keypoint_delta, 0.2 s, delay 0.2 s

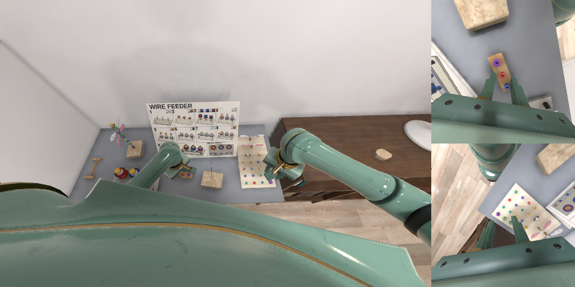R 218 528 186, 0 100 0, -80 0 60, 36. L -168 676 238, -1 100 0, -61 0 -79, 31. Base. Head 12 59. Camera 721, 0 86 52, 100 0 0

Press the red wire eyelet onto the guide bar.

R500500500497500503504500497 L501508500500500500500500500 B500500500 E500500
